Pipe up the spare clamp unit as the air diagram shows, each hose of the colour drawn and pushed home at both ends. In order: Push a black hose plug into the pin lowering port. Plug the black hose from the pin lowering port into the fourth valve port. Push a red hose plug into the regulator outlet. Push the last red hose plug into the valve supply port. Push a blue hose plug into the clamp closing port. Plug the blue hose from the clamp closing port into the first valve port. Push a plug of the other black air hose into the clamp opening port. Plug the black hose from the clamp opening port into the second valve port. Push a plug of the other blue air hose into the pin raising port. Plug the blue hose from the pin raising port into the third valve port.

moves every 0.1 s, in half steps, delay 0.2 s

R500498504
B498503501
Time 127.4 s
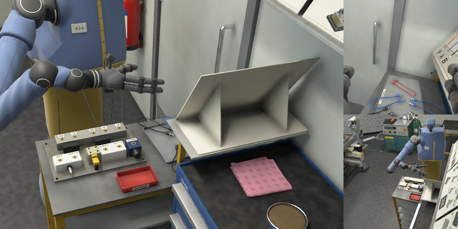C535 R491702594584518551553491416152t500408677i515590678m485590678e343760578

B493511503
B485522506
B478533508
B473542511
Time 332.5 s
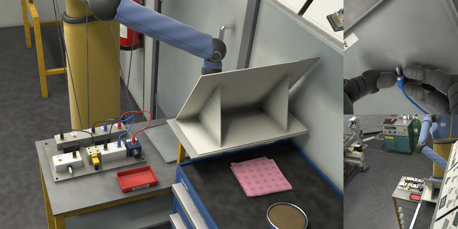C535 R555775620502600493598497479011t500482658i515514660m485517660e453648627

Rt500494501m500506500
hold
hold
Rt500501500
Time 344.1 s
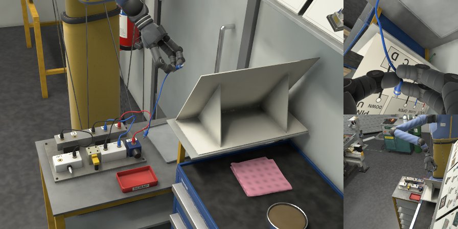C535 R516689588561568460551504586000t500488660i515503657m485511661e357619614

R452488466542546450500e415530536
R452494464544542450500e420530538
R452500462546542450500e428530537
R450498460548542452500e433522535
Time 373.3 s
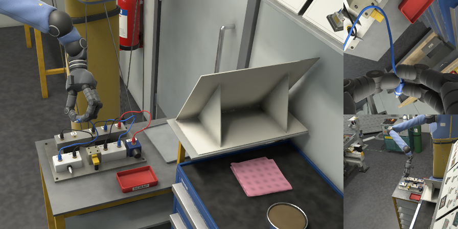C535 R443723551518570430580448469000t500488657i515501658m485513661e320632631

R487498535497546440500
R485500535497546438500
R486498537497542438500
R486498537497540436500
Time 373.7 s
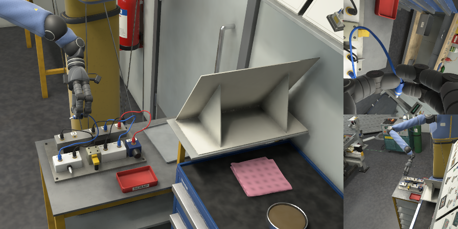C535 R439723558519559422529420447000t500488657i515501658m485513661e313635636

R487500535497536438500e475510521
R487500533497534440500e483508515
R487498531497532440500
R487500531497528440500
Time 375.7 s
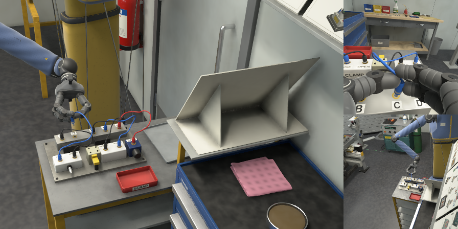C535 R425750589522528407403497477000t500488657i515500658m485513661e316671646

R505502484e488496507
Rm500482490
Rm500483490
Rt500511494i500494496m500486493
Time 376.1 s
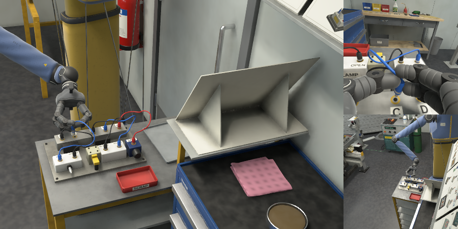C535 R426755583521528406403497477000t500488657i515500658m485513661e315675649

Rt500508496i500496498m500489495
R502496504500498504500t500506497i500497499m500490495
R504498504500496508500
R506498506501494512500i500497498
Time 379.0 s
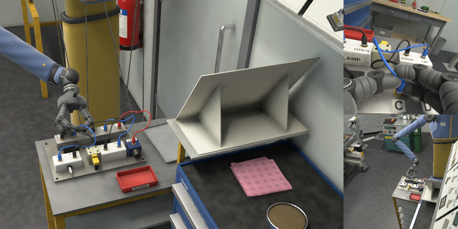C535 R428761584523535409406482470000t500489657i515499658m485514662e315673648

R500504500
R500498502
R500496502
hold
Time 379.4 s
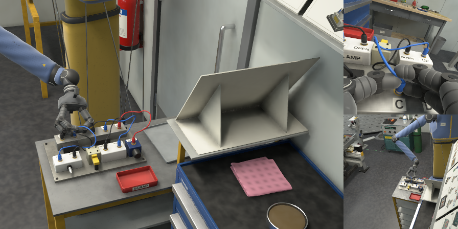C535 R428761583522535409406482470000t500489657i515499658m485514661e315674648

hold
Rt500512493i500494495m500484491
Rt500503497i500504499m500493495
Rt500493502i500517502m500503498
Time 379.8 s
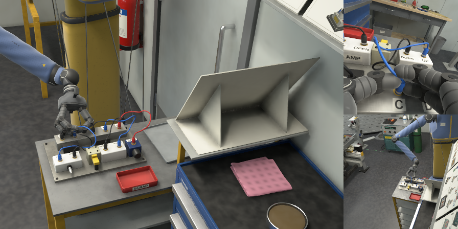C535 R428761583522535409406482470000t500489657i515499658m485514661e315674648

R500496502498500500500t500489502i500519502m500506499
Rt500488503i500520502m500506499
Rt500493501i500516502m500506500
Rt500498500i500513502
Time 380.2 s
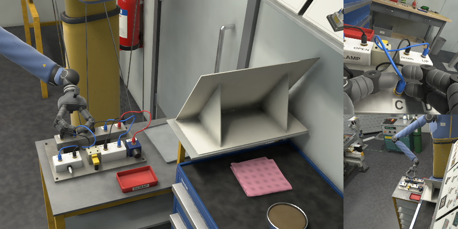C535 R428761583522535409406482470010t500482658i515512658m485517660e315674648

Ri500510502m500503500
hold
R500498504i500504502
R498498508i500502501
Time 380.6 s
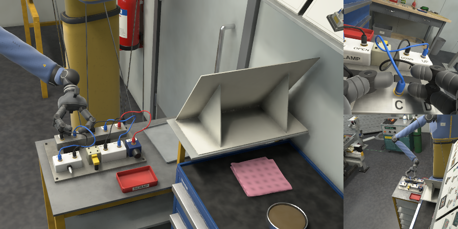C535 R428761583522535409406481470022t500478658i515524660m485522660e315674648

R497494514i500501501m500499500
R495486520i500499501m500498500e494488498
R493474528i500499501
R493460530t500497500i500501500m500502500
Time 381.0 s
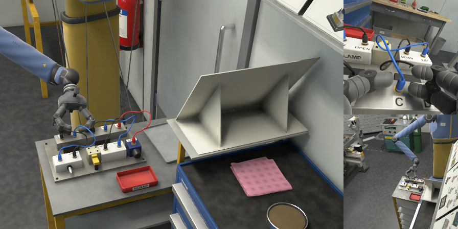C535 R428760585522535409406482470023t500478658i515525660m485522660e315674649

R495448526i500499499
R493440532t500491500i500506499m500509500
R490438552t500486504i500514506m500516507
R487444559t500484512i500520517m500521517
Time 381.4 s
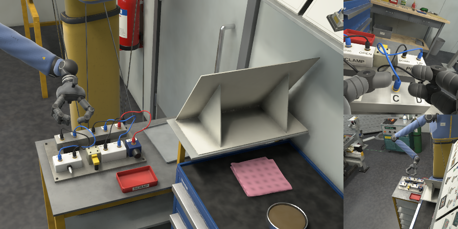C535 R426752590523535409406482470026t500475659i515525660m485523660e312671649

R490460544t500484515
R493472532t500490512i500508509
R497476528e489508513
R497476528t500498502e477516527
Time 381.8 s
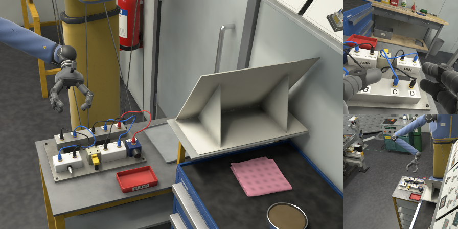C535 R424742600523535409406482470067t500456672i515545676m485545676e309670651

R495476530t500500499e470522537
R493474530t500500499e468522541
R493474530e468524545
R493472530e468524549
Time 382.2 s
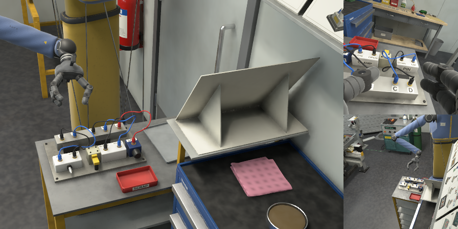C535 R423738605523535409407482470070t500453676i515546677m485546677e305674656

R493472532e468524549
R493472532e470524549
R493472532e472524549
R492468536e472526557
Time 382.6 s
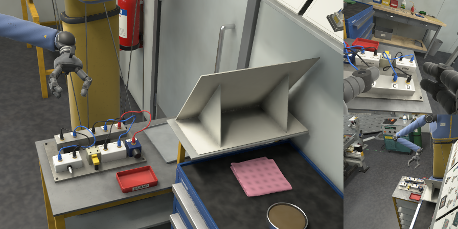C535 R421733611523535409406482470070t500453675i515546677m485546677e300680667

R492464542e473530565
R493474532e478520547
Re489504519
hold
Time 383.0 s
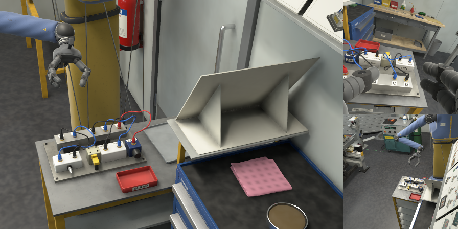C535 R419727619523535409406482470070t500453675i515546677m485546677e295688679

hold
hold
hold
hold
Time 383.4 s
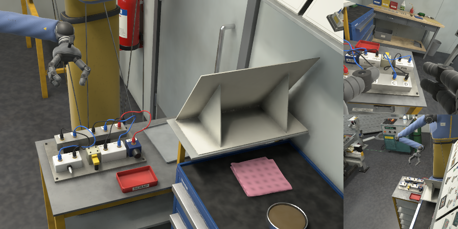C535 R419726619522535409406482470070t500453675i515546677m485546677e294690682

hold
R502496504
hold
hold
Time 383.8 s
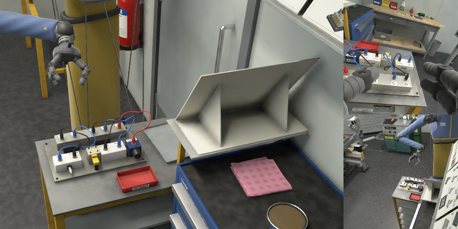C535 R419726619522535409406482470070t500453675i515546677m485546677e294690682

hold
hold
hold
hold
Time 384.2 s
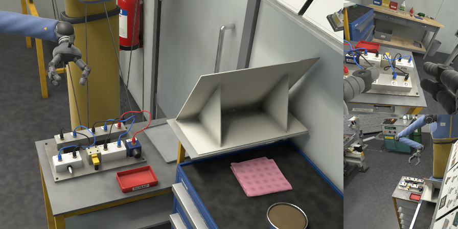C535 R419726619522535409406482470070t500453675i515546677m485546677e294690682

hold
hold
hold
hold
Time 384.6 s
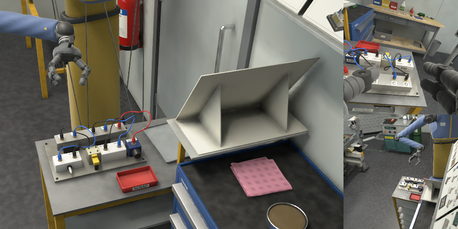C535 R419726619522535409406482470070t500453675i515546677m485546677e294690682

done
